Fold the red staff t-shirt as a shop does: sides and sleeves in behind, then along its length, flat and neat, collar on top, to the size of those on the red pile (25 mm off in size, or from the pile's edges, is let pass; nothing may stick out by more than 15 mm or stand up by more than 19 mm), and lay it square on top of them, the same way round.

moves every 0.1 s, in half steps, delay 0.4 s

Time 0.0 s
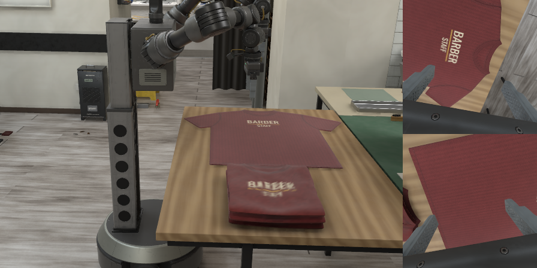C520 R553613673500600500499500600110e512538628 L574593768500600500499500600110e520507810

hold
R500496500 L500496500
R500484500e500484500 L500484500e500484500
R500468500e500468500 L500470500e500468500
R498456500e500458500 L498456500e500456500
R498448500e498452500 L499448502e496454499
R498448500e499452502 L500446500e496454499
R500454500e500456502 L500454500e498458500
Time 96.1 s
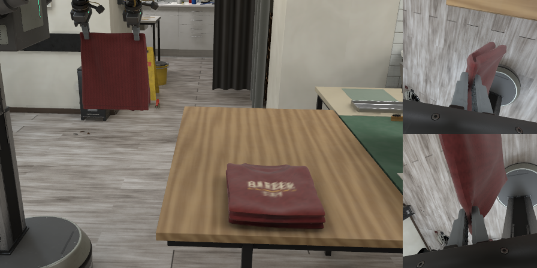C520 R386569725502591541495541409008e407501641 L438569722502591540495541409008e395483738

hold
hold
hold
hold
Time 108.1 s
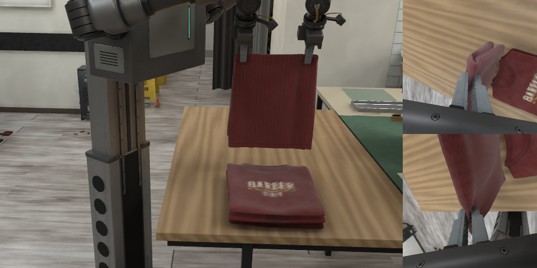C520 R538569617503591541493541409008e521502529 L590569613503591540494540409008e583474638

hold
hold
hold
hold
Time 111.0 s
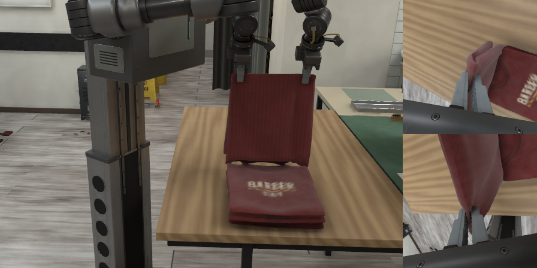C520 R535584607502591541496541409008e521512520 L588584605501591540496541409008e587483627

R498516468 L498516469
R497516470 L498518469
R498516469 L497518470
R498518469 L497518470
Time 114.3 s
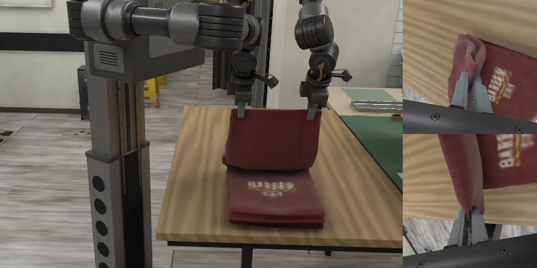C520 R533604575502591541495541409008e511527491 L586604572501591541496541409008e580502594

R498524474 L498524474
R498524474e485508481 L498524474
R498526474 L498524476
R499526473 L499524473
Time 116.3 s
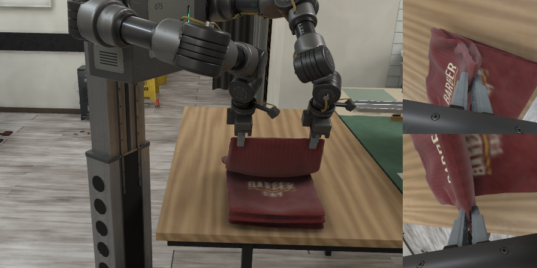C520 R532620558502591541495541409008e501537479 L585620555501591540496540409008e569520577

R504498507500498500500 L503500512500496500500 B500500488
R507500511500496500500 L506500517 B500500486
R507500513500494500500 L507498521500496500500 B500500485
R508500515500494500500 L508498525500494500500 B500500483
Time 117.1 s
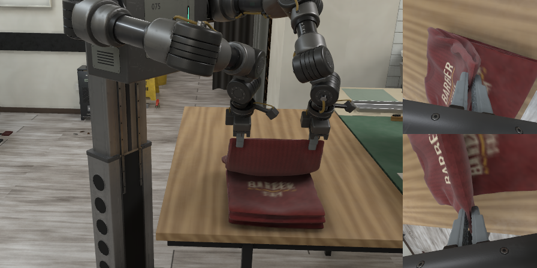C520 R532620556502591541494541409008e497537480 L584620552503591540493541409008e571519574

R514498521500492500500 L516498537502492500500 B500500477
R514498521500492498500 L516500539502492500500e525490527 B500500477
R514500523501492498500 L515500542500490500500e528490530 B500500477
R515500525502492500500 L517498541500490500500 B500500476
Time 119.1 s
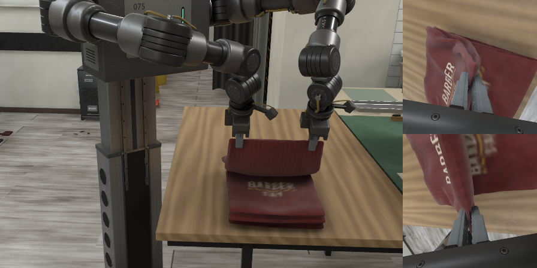C520 R531620556503591540493541409008e481536494 L584620551503592540493540409008e592514567

R507500511 L506500517500496500500 B500500497
R504500507500496500500 L505500513
R503500505 L504500509502498500500
R503498503 L501498506
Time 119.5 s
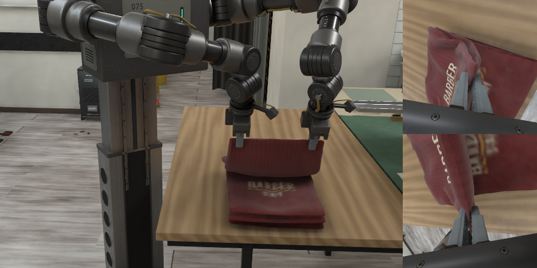C520 R532620556503591540493540409008e481535496 L584620553503591540493541409008e593513567

R500498502
L500498502
L500500502
hold
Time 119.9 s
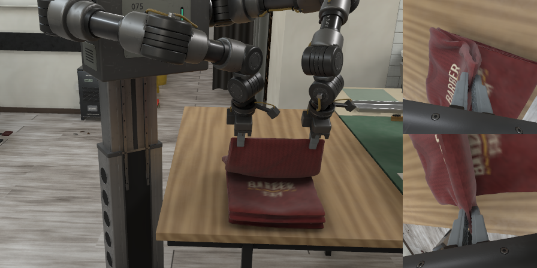C520 R532620558502592540495540409008e482535498 L585620555502591541495541409008e595513568

hold
R500500500
hold
L498498499
R500502498 L500502498
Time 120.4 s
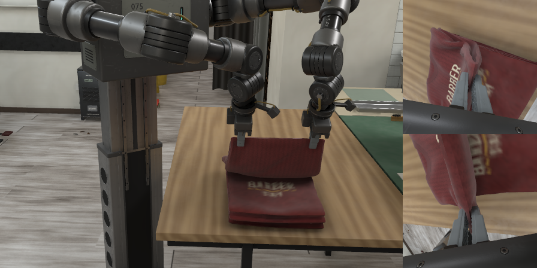C520 R533620558502592540495540409008e482535498 L585620555502591541495541409008e595513569

R498508492 L499508494
R497512488 L498512490e504520499
R498516484501500498500 L496516484e500526494
R498518482 L498518484e498526490
R498520482 L499520482
R499520482 L497520480
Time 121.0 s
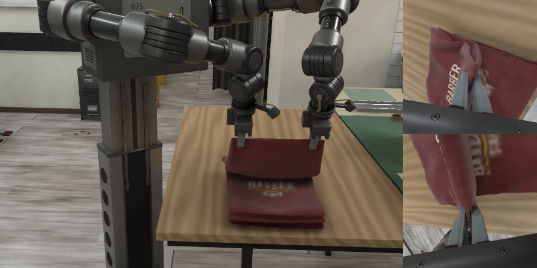C520 R532621557502592540495540409008e482535498 L585621555502591541495541409008e595513568

R499522480 L497522480
R499524480 L499524480
R498526478 L499524480
R498526478 L498524478
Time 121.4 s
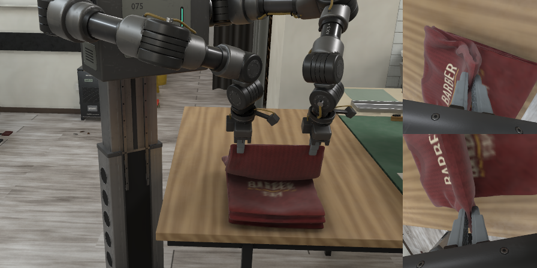C520 R532624554503591541496541409008e480538497 L585624551502591541495541409008e594519566

R498524478 L498526478e490532484
R499524480 L498526478e489538488
R497526478 L499526480
R498528478 L498528478
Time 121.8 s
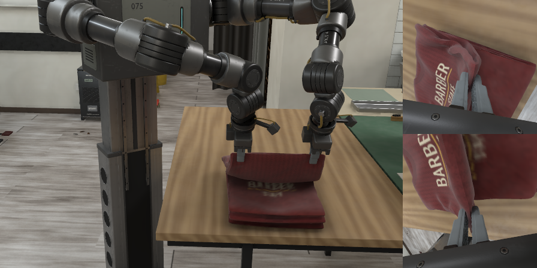C520 R532630549502591541496541409008e479541496 L585629547502591541495541409008e591523562

R498528478 L498528478
R498528478 L498526478
R499526480502500500500 L497526478
R499526480 L497526480502500500500
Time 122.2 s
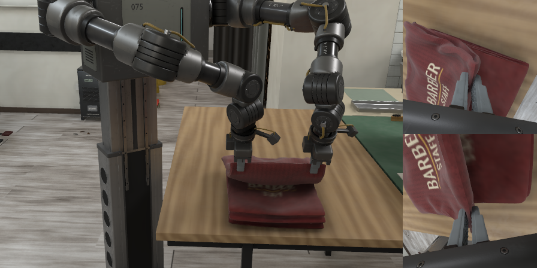C520 R532635545503591541496541409008e478544495 L585635542502591541495541409008e589530559

R499524480 L499526480
R497524480 L499524482
R498524482502500500500 L499524482
R498522482 L498522482502500500500
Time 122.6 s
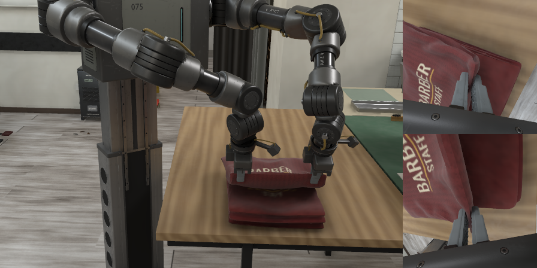C520 R532641540503591541496541409008e477547495 L584641538502591541495541409008e584536554

R500520484 L498520484
R500518484502500500500 L499518486
R499516486 L500516485502500500500
R499514490 L499514490
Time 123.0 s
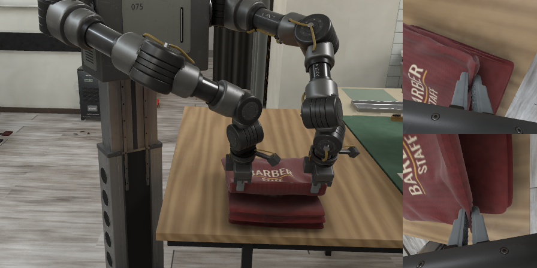C520 R531646536502591542496542409008e477551496 L584646534502591542495542409008e578542550

R499508494
L500502498
R500498500
hold
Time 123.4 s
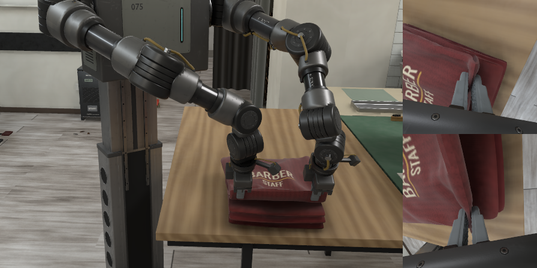C520 R531650533503590543496543410008e476553496 L584650531502590544496544410008e572547547

hold
R499502494 L499502494
R498506490 L498504490
R495508489 L495506489
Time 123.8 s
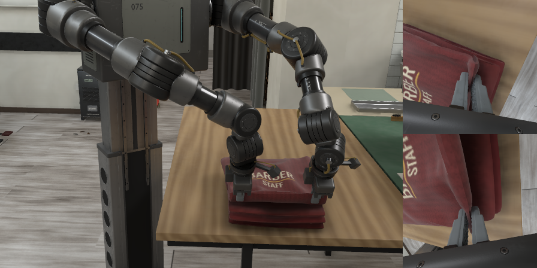C520 R531651532503590543496543410008e476554496 L584651530502590544496544410008e570549546

R495508489 L497506488
R498506490500500502500 L497504488
R500502494 L496504493
R501502496
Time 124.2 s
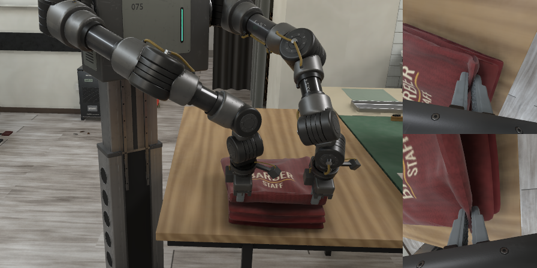C520 R531652531503590543496543410008e476554496 L584652529502590544495544410008e569550545

hold
hold
R500500500
R500500500500500500514 L500500498500500500514
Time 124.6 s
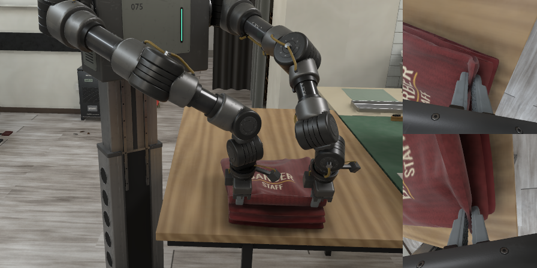C520 R531653530502590544496544410008e476554497 L583653527502590544496544410008e565552544

R500496498 L500498498
R501494496500500500531 L500496498500500500531
R500492494498500499500 L500492494498500500500
R500490494496500499516 L500488492496500501523
R499486488494500500500 L499486488492500500500
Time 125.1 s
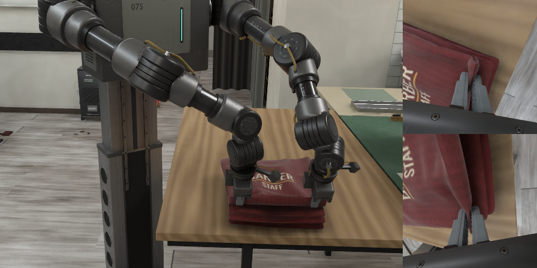C520 R531653529502590544496544410010e476555497 L583653527502590544496544410008e565552544

R498482484492500500504 L500484485490500501504
R497480480488500501500 L499480480488498501500
R498476478486500501505 L498476478488500501505
R500470477484500502500 L498468478484500500500
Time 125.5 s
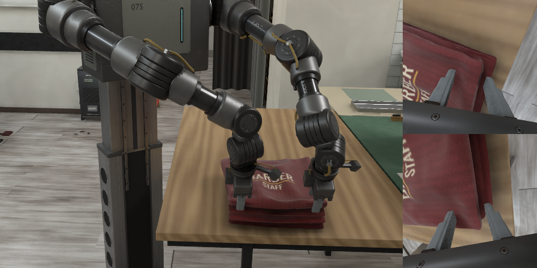C520 R531651528502591542496542409047e476553496 L583651525502591542495542410048e566550544

R498462482482500501506 L499462482482500501506
R498452490482500501500 L501452489482500501500
R498446500482500501509 L501446498482500502509
R499438511482500502500 L502436508480500503500
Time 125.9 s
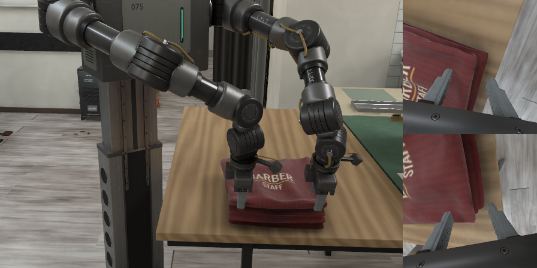C520 R530647523502594534495534406056e476548494 L583647521502594534495534406057e572544546

R501432520480500503508 L501432520480500501508
R502428532480498501500 L501428535482500501500
R501430545482498501509 L502430547482500502509
R501434553484500502500 L503434553484500502500
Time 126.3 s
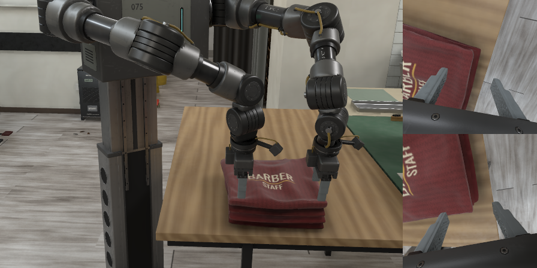C520 R530636522502598521495521402071e477539493 L583636519501598521495521402072e583534553

R501440553486500501504 L501440553486500501504
R503450551490500501500 L503450551490500502500
R503462545494500501500 L501462545494500501500
R501480527496500501500 L501480527
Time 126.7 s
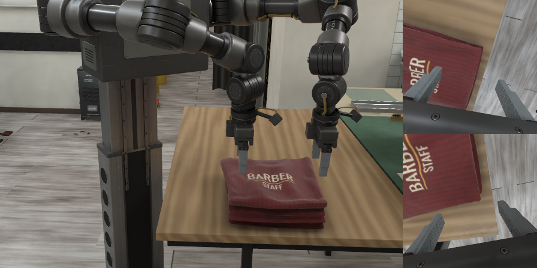C520 R530622529501600507496507400088e481526497 L583622527501600507495507400089e597522569

hold
L500500498
hold
hold
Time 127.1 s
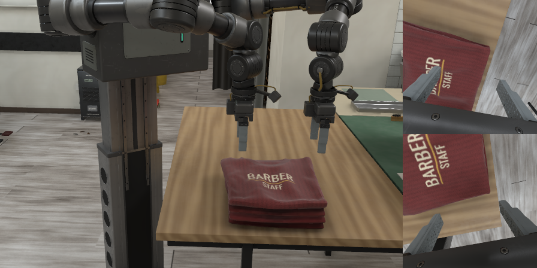C520 R531612539500600500495500400092e486518505 L584612537500600499495500400093e605515585

hold
R499500504 L499500504
R499500504 L499500504
hold
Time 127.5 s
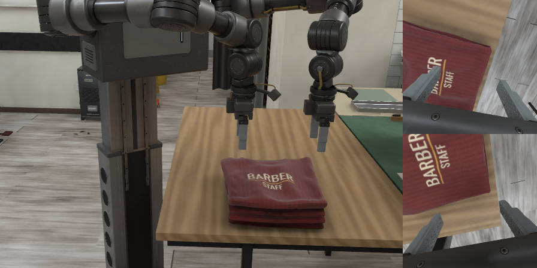C520 R531612539500600500495500400092e487518506 L584612537500600500495500400093e605514586

hold
L501494514500500500505
L504488532
L506482548
